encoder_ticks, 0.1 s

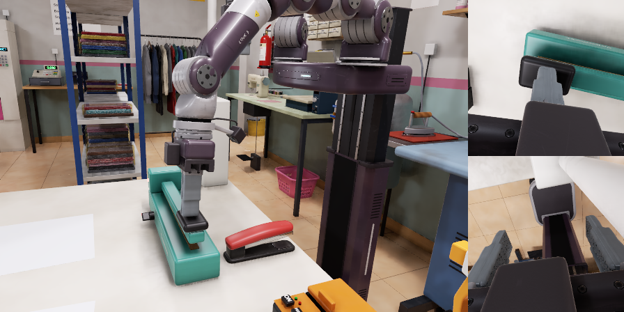R joints -35 11 12 107 0 50 35, 350 17 397, 0 0 -100, 0 -100 0, 94. L joints 20 77 3 54 -8 38 -14, 583 403 119, 9 13 -99, 1 -99 -13, 0. Torso joints 905. Camera 709 914 365, -36 -89 -28, -93 36 3
1646,2170,2184,3265,2048,2621,2451,94,2277,2927,2084,2662,1952,2486,1893,0,905

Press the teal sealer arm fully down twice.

1646,2171,2184,3264,2048,2622,2451,94,2279,2953,2083,2643,1954,2479,1891,0,905
